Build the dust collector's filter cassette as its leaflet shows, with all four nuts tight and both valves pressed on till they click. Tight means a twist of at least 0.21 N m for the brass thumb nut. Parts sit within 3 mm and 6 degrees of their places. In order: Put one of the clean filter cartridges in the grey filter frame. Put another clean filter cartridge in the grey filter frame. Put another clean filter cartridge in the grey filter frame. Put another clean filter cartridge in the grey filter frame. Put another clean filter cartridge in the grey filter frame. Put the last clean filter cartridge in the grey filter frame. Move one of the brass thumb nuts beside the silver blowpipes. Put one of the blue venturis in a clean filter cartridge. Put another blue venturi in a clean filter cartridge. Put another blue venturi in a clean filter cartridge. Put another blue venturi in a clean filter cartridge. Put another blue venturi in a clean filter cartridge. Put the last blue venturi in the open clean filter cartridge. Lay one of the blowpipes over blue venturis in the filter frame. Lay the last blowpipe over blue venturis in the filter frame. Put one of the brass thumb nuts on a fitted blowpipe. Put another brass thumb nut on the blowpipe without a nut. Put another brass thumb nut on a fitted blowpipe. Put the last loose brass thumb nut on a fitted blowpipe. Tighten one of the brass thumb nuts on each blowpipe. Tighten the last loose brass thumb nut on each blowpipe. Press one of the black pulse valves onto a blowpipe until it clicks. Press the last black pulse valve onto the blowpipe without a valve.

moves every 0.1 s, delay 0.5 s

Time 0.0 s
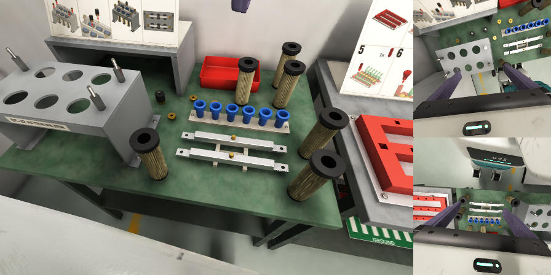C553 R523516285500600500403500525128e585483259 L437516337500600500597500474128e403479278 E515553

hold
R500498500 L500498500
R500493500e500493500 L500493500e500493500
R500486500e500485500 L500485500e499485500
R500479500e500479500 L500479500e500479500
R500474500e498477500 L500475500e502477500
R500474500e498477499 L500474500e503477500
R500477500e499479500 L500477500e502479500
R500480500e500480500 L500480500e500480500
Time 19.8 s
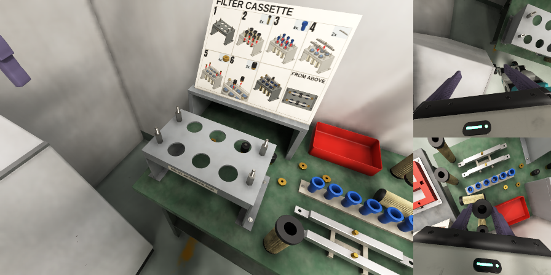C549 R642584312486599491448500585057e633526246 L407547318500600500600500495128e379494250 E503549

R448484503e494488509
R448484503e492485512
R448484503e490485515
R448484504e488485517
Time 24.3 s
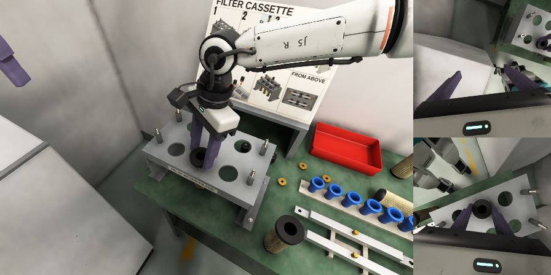C549 R496606319485598490448500585057e571516295 L407547318500600500600500495128e379494250 E503549

hold
hold
R500489500
R500478500
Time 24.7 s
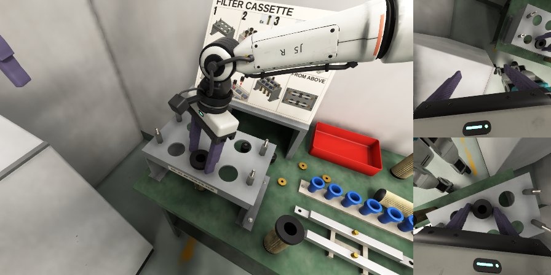C549 R496608319485598491448500585071e571517296 L407547318500600500600500495128e379494250 E503549

R501470500
R501467500
R500469500
R500476500
R500487500
hold
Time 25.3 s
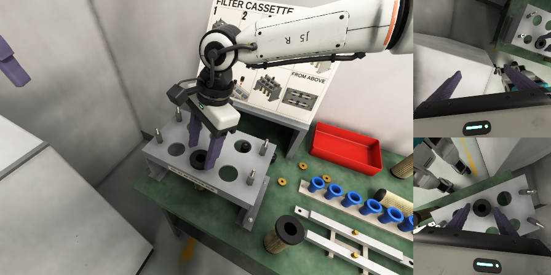C549 R496601320485598491448500585071e571514295 L407547318500600500600500495128e379494250 E503549

hold
hold
hold
B500500499
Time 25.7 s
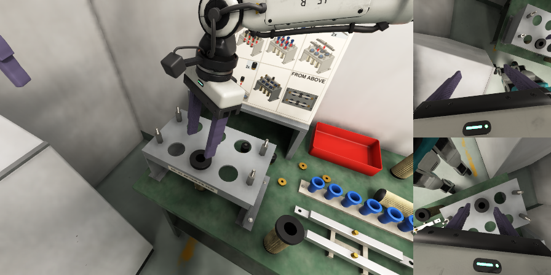C549 R496589320484598491448500585071e572509293 L407547318500600500600500495128e379494250 E503549

B500500491
B500500475
R501500500 B500500458
L502500501 B500500445
B500500437
R501500500 B500500435
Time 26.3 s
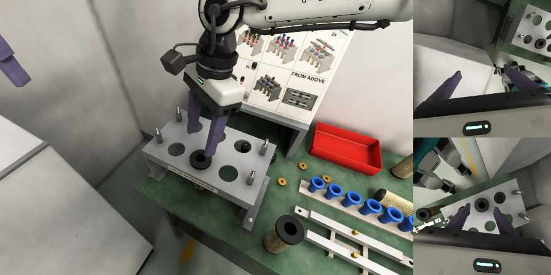C549 R496589320485598491448500585071e572509293 L407547318500600500600500495128e379494250 E503549

B500500439
B500500448
B500500461
B500500478
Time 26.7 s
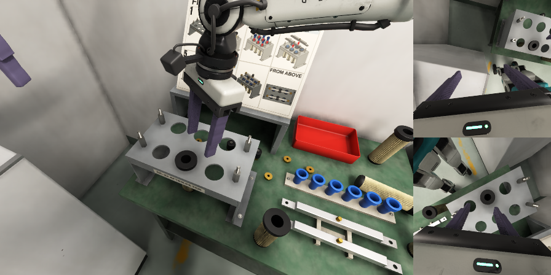C549 R496589320485598491448500585071e573509292 L408547318500600500600500495128e379494250 E503549

R498500500
L498500499
hold
hold
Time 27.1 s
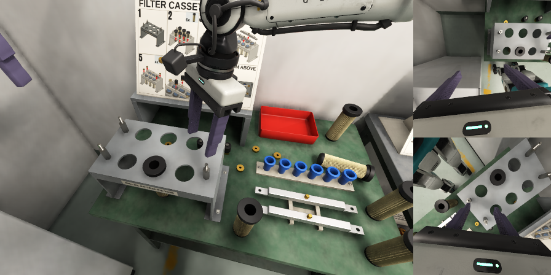C549 R496589320484598491448500585071e573509292 L408547318500600500600500495128e379494250 E503549

hold
hold
hold
R517502502500503499500
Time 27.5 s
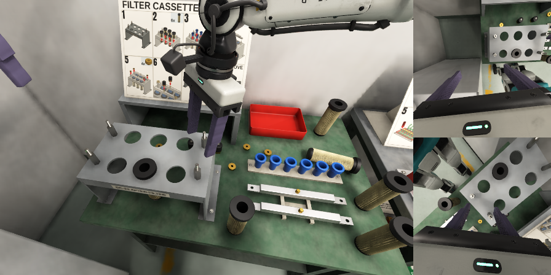C549 R496589320485598491448500585071e572509293 L407547318500600500600500495128e379494250 E503549

R535504505501506499500
R547505507501509499500
R552506507500510498509
R554506508501510498500e537499484
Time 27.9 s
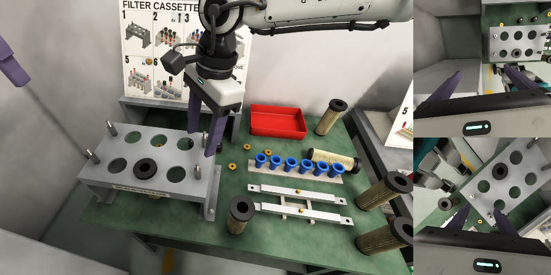C549 R496589320485598491448500585071e572509293 L407547318500600500600500495128e379494250 E503549

R554506508501510498500e535499482
R554507508500510498500e533502482
R555507508500510497500e531504482
R555508508500510497500e529505482
